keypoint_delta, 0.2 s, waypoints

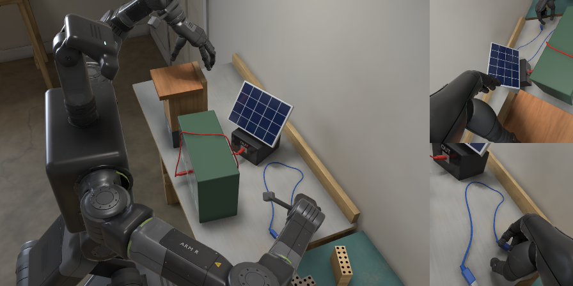R 223 1000 687, -16 98 13, 48 -4 87, 13, tips 15 27 124, 15 67 125, 7 44 74, -10 40 66, -21 39 59. L -73 719 1074, -8 99 6, -97 -9 24, 96, tips 15 12 123, 21 -106 124, 4 -106 125, -13 -107 122, -28 -104 102. Base. Camera 1049, 0 71 71, 100 0 0

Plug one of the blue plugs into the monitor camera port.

R486500490502499510505500497t500500500i500500500m500500500r500500499l500500500 L500500500 B500500500
